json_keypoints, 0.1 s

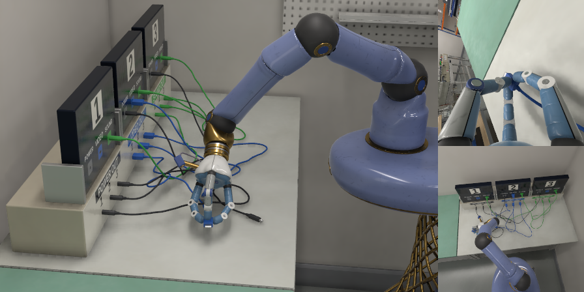R 509 341 853, 2 81 -59, -1 -59 -81, 11, tips 0 -8 141, 15 4 144, -17 3 144. Base. Camera 338 1647 1645, 10 -90 -42, -99 -12 1
{"arm": {"points": [506.7, 244.5, 923.7, 509.0, 350.6, 865.5, 508.6, 332.3, 840.4], "thumb": [0.0, -7.8, 140.9], "index": [15.5, 3.6, 144.3], "middle": [-16.6, 3.2, 144.5]}, "base": [0.0, 0.0, 0.000]}

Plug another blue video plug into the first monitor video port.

{"arm": {"points": [508.4, 240.6, 936.2, 525.8, 341.5, 872.8, 523.7, 329.5, 856.5], "thumb": [0.0, -7.2, 140.4], "index": [0.7, 0.3, 137.5], "middle": [-1.4, 1.5, 137.4]}, "base": [0.2, 0.0, -0.001]}
